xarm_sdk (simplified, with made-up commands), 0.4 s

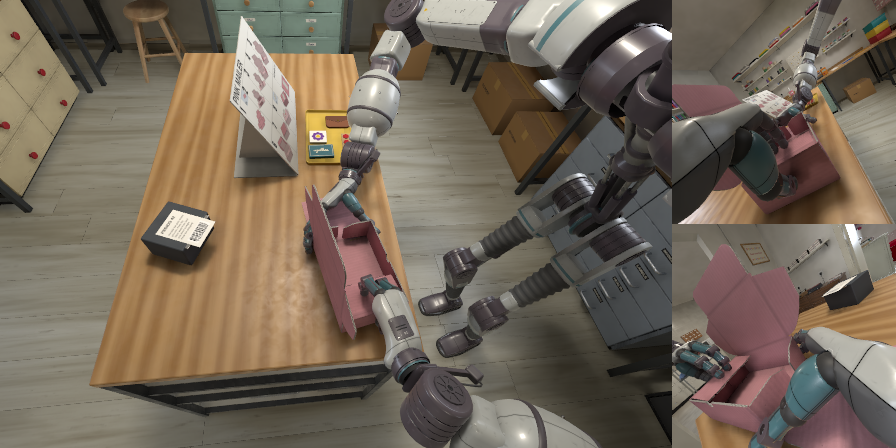R 578 -113 846, -4 91 -41, 99 9 10, 119, tips 33 -25 148, 33 162 134, 6 156 148. L 575 90 890, 3 -49 -87, -4 87 -49, 51, tips 21 -23 153, 30 -94 155, 5 -94 154. Base. Camera 774 295 1574, -21 -52 -83, -96 29 6
right.set_servo_cartesian([577.6, -113.3, 846.0, 165.7, -65.1, 108.1])
right.set_gripper_position(850)
right.move_thumb(33.2, -25.1, 147.8)
right.move_index(33.2, 162.0, 134.1)
right.move_middle(6.2, 156.0, 148.1)
left.set_servo_cartesian([575.1, 90.2, 890.1, -150.5, 0.0, -177.1])
left.set_gripper_position(362)
left.move_thumb(21.3, -22.6, 153.1)
left.move_index(29.9, -93.7, 154.7)
left.move_middle(5.0, -93.6, 154.2)
base.move(0.0, 0.0, 0.0)

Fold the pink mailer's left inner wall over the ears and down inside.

right.set_servo_cartesian([577.9, -112.6, 845.7, 166.0, -65.0, 108.0])
right.move_thumb(33.1, -22.6, 148.8)
right.move_index(33.2, 160.7, 135.0)
right.move_middle(5.5, 156.3, 147.3)
left.set_servo_cartesian([575.4, 86.2, 884.5, -159.8, 0.0, -178.3])
left.set_gripper_position(360)
left.move_thumb(21.3, -22.2, 153.2)
left.move_index(30.0, -93.5, 154.7)
left.move_middle(5.3, -92.8, 155.2)
